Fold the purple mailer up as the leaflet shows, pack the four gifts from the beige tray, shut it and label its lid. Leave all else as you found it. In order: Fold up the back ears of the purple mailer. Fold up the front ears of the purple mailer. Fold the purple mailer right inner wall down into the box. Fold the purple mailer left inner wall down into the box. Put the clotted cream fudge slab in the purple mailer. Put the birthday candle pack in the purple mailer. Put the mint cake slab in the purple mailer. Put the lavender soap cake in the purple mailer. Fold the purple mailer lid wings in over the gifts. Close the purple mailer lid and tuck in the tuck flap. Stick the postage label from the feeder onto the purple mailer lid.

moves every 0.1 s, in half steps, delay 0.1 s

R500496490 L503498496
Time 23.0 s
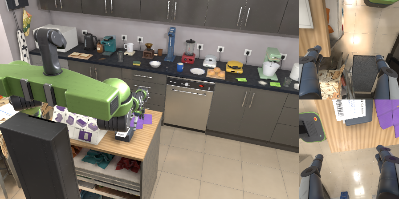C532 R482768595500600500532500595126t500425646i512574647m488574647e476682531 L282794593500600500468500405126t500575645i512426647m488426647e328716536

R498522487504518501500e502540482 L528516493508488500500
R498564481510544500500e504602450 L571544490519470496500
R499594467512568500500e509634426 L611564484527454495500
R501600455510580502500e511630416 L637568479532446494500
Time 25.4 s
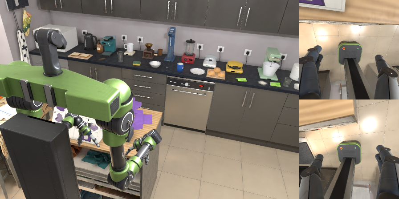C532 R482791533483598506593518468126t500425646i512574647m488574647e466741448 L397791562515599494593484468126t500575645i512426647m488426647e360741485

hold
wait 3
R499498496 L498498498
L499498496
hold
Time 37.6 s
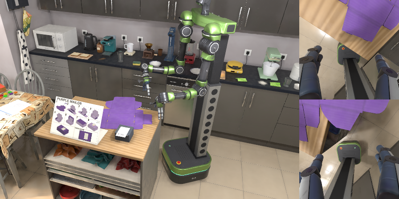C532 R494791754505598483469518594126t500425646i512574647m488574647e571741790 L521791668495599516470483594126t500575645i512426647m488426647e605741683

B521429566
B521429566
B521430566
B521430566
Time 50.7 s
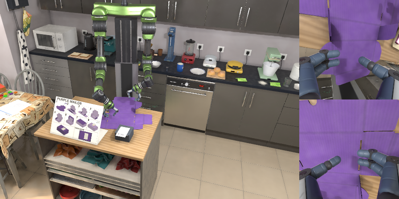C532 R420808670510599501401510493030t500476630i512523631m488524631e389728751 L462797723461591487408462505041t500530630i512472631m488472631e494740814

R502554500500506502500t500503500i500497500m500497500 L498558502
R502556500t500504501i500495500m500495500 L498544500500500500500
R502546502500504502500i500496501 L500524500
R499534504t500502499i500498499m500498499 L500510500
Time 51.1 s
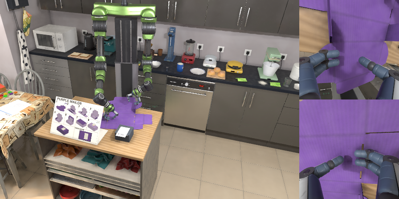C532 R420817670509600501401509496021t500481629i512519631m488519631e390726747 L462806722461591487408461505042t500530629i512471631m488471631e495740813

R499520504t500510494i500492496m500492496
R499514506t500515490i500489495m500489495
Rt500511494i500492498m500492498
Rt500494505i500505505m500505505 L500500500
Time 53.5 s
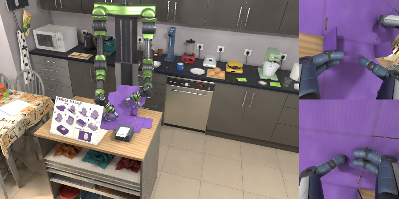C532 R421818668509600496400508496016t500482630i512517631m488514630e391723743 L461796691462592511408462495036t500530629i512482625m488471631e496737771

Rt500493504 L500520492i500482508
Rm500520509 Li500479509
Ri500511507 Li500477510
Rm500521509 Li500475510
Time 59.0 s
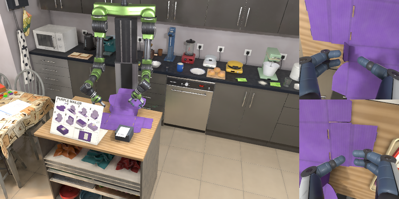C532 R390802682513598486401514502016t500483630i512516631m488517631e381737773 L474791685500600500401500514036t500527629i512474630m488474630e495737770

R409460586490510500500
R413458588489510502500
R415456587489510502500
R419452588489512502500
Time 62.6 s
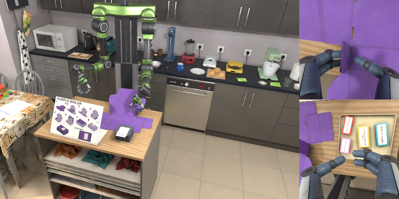C532 R354781719507594468402513516016t500483630i512516631m488516631e390741804 L475806690500600500401500515020t500519629i512482630m488481630e495738773

Lt500495500i500505500m500505500
Lt500495500i500505500m500505500
Lt500495500i500505500m500505500
Lt500495500i500505500m500505500
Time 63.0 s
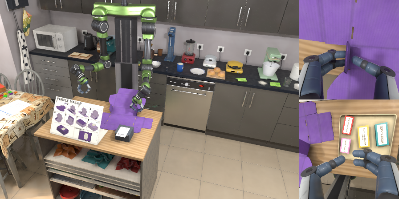C532 R354781719507594468402513516016t500483630i512516631m488516631e390741804 L475806690500600500401500515009t500513629i512487631m488487630e495738773

Lt500495500i500505500m500505500
Lt500495500i500505500m500505500
Lt500499500i500501500m500505500
Lt500497498i500502499m500502499
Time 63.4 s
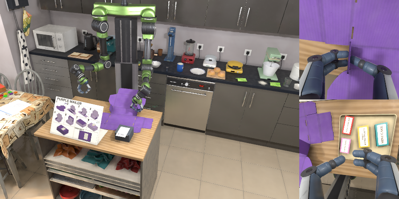C532 R354781719507594468402513516016t500483630i512516631m488516631e390741804 L475806690500600500401500515000t500509630i512492631m488492631e495738773

Lt500492494i500506496m500505496
Lt500487490i500510494m500509494
Lt500486489i500511493m500510493
Lt500487491m500510494
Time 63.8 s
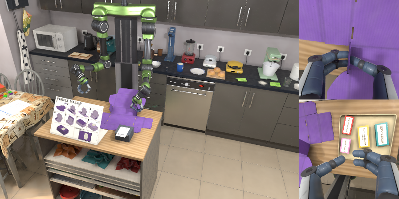C532 R354781719507594468402513516016t500483630i512516631m488516631e390741804 L475806690500600500401500515000t500507628i512492630m488493630e495738773

hold
hold
L516498534500504498500t500488492i500511494
L530498565499508494500
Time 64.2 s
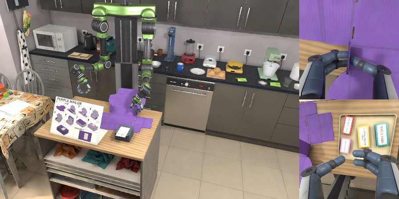C532 R354781719507594468402513516016t500483630i512516631m488516631e390741804 L476806690500600500401500515000t500507628i512492630m488493630e495738773

L539498579498518487500
L541498572495528483500
L536498552494534480500
L534500535494538478500
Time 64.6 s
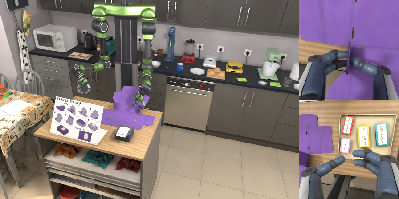C532 R354781719507594468402513516016t500483630i512516631m488516631e390741804 L482806702507600498404508526000t500507628i512492630m488493630e495740783

L526500522494540480500
L522500513496540481500
L519500506493540482500
L516500503493542482500
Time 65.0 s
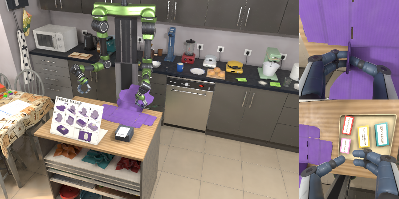C532 R354781719507594468402513516016t500483630i512516631m488516631e390741804 L486806705517598491414520546000t500507628i512492630m488493630e495741788

L512500500493542484500
L509500496493542486500
L507502493491542486500
L506502493490542488500
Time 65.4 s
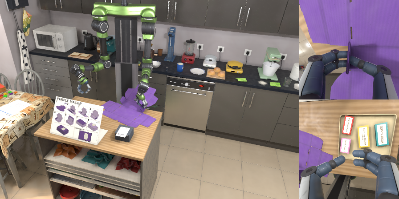C532 R354781719507594468402513516016t500483630i512516631m488516631e390741804 L489807704523596482429529565000t500507628i512492630m488493630e495741789

L504502493490542488500
L502500492490542488500
L500500490490542490500
L498500487491544492500
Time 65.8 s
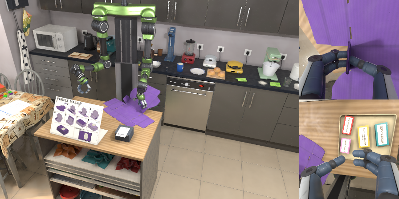C532 R354781719507594468402513516016t500483630i512516631m488516631e390741804 L489807702524593471450538578000t500507628i512492630m488493630e495741790

L493500484495544497500
L489500482498544498500
L484500476500544500500
L481500474500544500500t500489493i500512493
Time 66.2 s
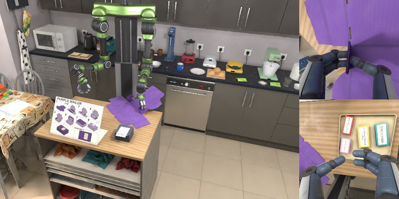C532 R354781719507594468402513516016t500483630i512516631m488516631e390741804 L488807699517591463472541587000t500507628i512492630m488493630e495741790

L477500471500546500500
L473500470500546500500
L469500471500544500500
L465500470500544500500
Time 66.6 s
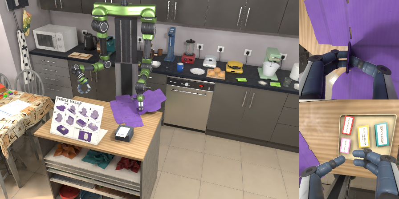C532 R354781719507594468402513516016t500483630i512516631m488516631e390741804 L484807694507591459495541591000t500507628i512492630m488493630e494740786

L463500470500544500500
L461500470500546498500
L461500472498544498500
L459498473499544496500
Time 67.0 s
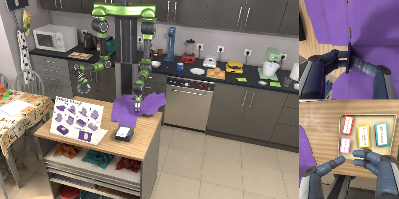C532 R354781719507594468402513516016t500483630i512516631m488516631e390741804 L477807689496591459519541589000t500507628i512492630m488493630e492740781

L456498475499544494500
L454498476498544491500
L451498480498544491500
L450498484496544491500
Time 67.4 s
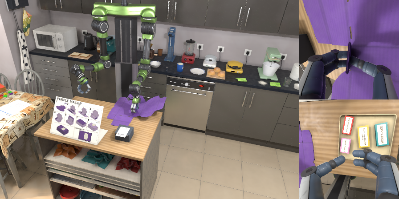C532 R354781719507594468402513516016t500483630i512516631m488516631e390741804 L469807684489591460543540581000t500507628i512492630m488493630e490738775

L449498488496544491500
L451498492496542491500
L460498496497536493500
L470500498497526495500
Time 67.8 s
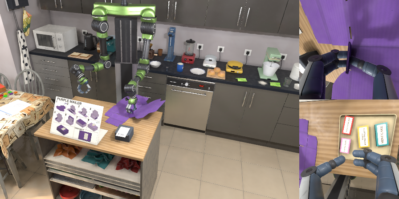C532 R354781719507594468402513516016t500483630i512516631m488516631e390741804 L461807682484591462564539567000t500507628i512492630m488493630e487737772

L484500501498516498500
hold
L500500502
hold
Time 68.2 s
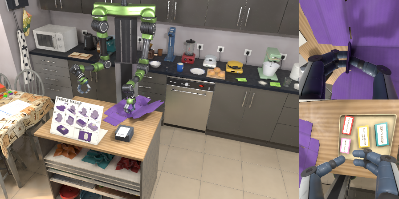C532 R354781719507594468402513516016t500483630i512516631m488516631e390741804 L458807681482591463570538560000t500507628i512492630m488493630e486737772

Lt500489494i500512492
hold
L493500503498506498500
L479500502496520497500
L466500505495532495500
L460500508495538495500
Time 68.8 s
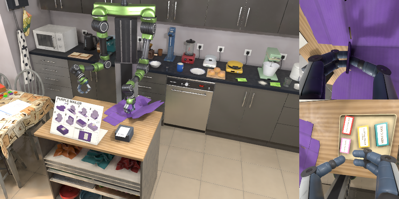C532 R354781719507594468402513516016t500483630i512516631m488516631e390741804 L457807681482591463573538557000t500507628i512492630m488493630e485737772

L459500510495540495500
L459500510497542495500
L461498512499542496500
L458498514501542494500
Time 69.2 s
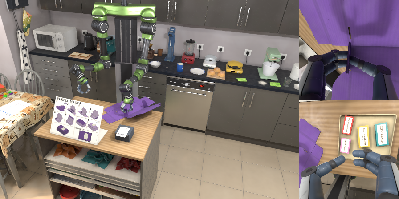C532 R354781719507594468402513516016t500483630i512516631m488516631e390741804 L449807683476591465585537538000t500507628i512492630m488493630e484737773

L458498514501542494500
L458498516502542492500
L458498518502542492500
L458498518502542492500
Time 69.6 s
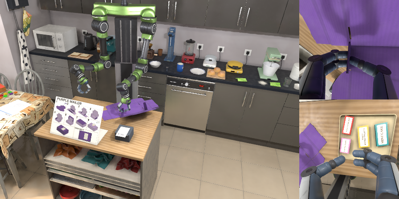C532 R354781719507594468402513516016t500483630i512516631m488516631e390741804 L442807685471592473593534517000t500507628i512492630m488493630e482737773

L456498518502542492500
L454498515502542490500
L453498511502540490500
L452498505504540491500
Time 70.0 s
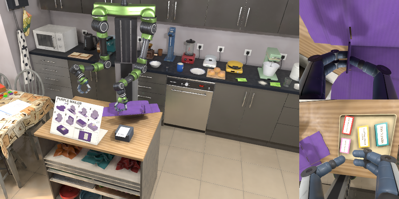C532 R354781719507594468402513516016t500483630i512516631m488516631e390741804 L435807688471594481596529494000t500507628i512492630m488493630e479736772

L452498496508540489500
L451498488513538488500
L456498485513532488500
L466498485510524490500
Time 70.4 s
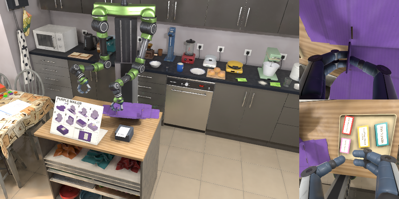C532 R354781719507594468402513516016t500483630i512516631m488516631e390741804 L426806688473596492593524473000t500507628i512493630m488493630e474733766

L480498490507516493500
L491498496
hold
hold
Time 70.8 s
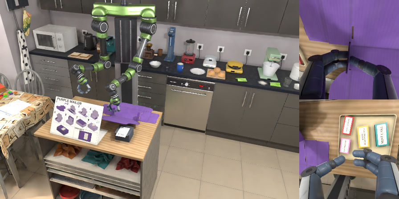C532 R354781719507594468402513516016t500483630i512516631m488516631e390741804 L422807685478597500591521464000t500507628i512493630m488493630e468729760

hold
hold
R547490497509496498500t500496500i500504500m500504500 Lt500492495i500509494m500508495
R593482494517490495500t500488500i500512500m500512500 Lt500497498i500503498m500503498
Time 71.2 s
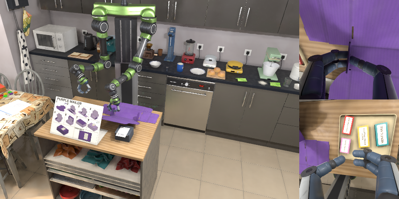C532 R354781719507594468402513516016t500483630i512516631m488516631e390741804 L422807685478597500591521463000t500507628i512493630m488493630e468729760

R628474493524486493500 Lt500501500i500499500m500499500
R638474493526484491500 L504496503t500502500i500498500m500498500
R640474494526482491500 L505478503t500503500i500497500m500497500
R636474493526482491500 L510456502t500504500i500496500m500496500
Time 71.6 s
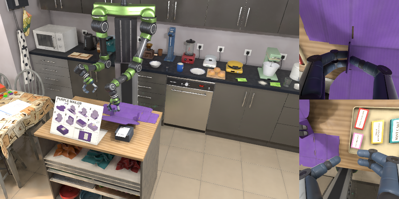C532 R371778718512597480402514511037t500472630i512526631m488527631e389741806 L422806685478597500591521463001t500509629i512491630m488491630e468729760

R615478495522484492500 L514426501t500513500i500488500m500488500
R586482497518488493500 L520412502500496502500t500518500i500483500m500482500
R551490500 L529430510502474509500m500485500
L537464518505448515500t500509500
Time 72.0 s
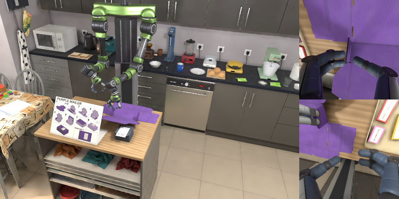C532 R391775717516598494401517504039t500471630i512528631m488528631e386741803 L423796685477597500591521464022t500520629i512481630m488481630e470730762

L544490523508430522500
R504498503500500498500 L546504526507422524500
L545508528507420526500
L545508530507418526500
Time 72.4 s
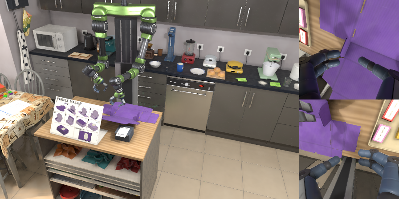C532 R394774717518598497402518503039t500471630i512528631m488528631e386741802 L430792688468594493595532497040t500529629i512472630m488472630e476734766

L545508530507418524500
L543506527507418524500
L543506529507420524500
L545502530507420524500
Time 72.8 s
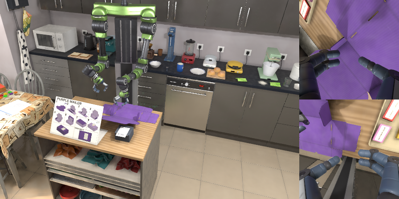C532 R394774717518598497402518504039t500471630i512528631m488528631e386741802 L437794692461590479580544541040t500529629i512472630m488472630e483737774

L545500530509420524500
L545498530511418525500
L545494530514418523500
L547492528516418522500
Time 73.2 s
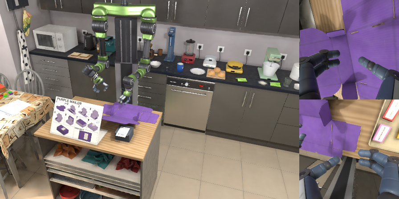C532 R394774717518598497402518504039t500471630i512528631m488528631e386741802 L444794697462586465545550574040t500529629i512472630m488472630e490740783

L547488528520420520500
L547484528522420521500
L547480528525420519500
L550478526527420518500
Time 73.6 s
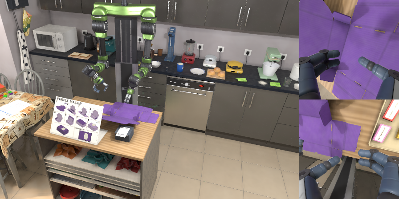C532 R394774717518598497402518504039t500471630i512528631m488528631e386741802 L452792701470586458499544590040t500529629i512472630m488472630e494741791

L550476526529422518500
L550474526531422517500
L552470527531422517500
L552470527533424517500
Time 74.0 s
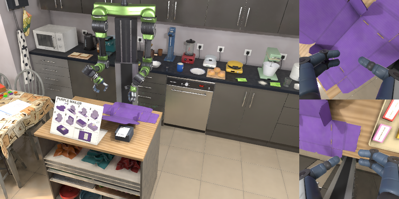C532 R394774717518598497402518504039t500471630i512528631m488528631e386741802 L460788705480590461454527585040t500529629i512472630m488472630e495741797

L554468527535424517500
L554466527538424516500
L556464526538426516500
L556462526540426516500
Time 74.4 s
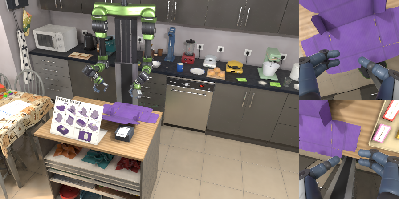C532 R394774717518598497402518504039t500471630i512528631m488528631e386741802 L469783710487595472419506559040t500529629i512472630m488472630e496741800

L558462526540428516500
L558462524540430516500
L551470521534442513500
L538476516525458509500
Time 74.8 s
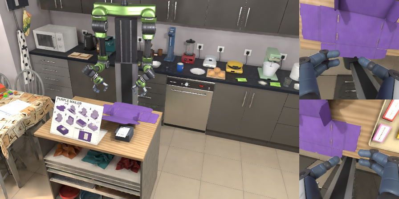C532 R394774717518598497402518504039t500471630i512528631m488528631e386741802 L479777714485598489403488519040t500529629i512472630m488472630e495741801

L522486511515476505500
hold
L504498503502496500500
hold
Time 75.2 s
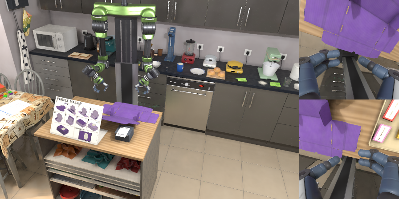C532 R394774717518598497402518504039t500471630i512528631m488528631e386741802 L484774716482598497402482499040t500529629i512472630m488472630e495741800

hold
hold
B498507495
B496519486
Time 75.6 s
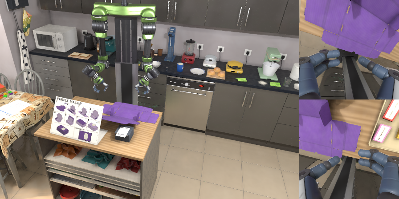C532 R394774717518598497402518504039t500471630i512528631m488528631e386741802 L484774716482598497402482499040t500529629i512472630m488472630e495741801

B494532476
B492543468
B490551461
B489556458
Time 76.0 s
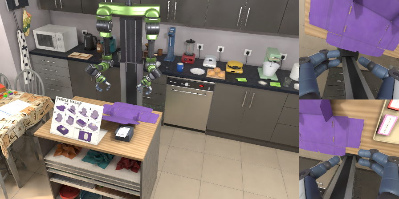C532 R399774722518598496402519510040t500471630i512528631m488528631e398741808 L489774715483598498402483505040t500529629i512472630m488472630e506741799

B489558457
R496500499 B489556458
B490550462
B492541468
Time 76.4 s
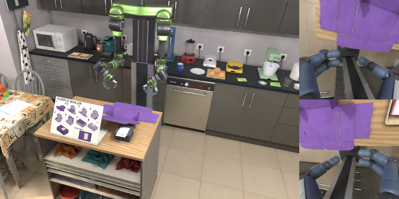C532 R415774734517598493405518524040t500471630i512528631m488528631e422741817 L503774714482598501404482519040t500529629i512472630m488472630e528741795

L493498503 B494530476
B496517486
hold
hold
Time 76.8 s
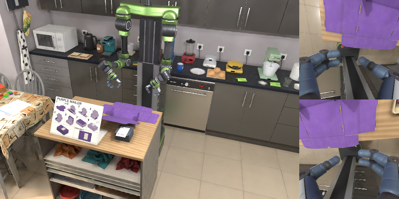C532 R422774737516598492406518530040t500471630i512528631m488528631e436741821 L508774712482598502405482525040t500529629i512472630m488472630e540741791

hold
hold
hold
hold
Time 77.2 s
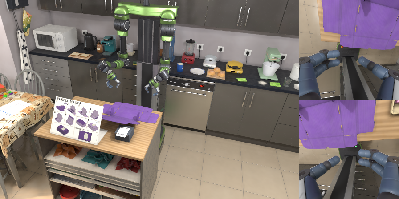C532 R420774737517598492406519530040t500471630i512528631m488528631e435741821 L506774712482598502405483525040t500529629i512472630m488472630e540741791

R506500501 L506502501
R500512502e498512498 L502512502e500512498
R498528502e498530498 L498528502e500530498
R498546502e500546500 L498546502e500546500
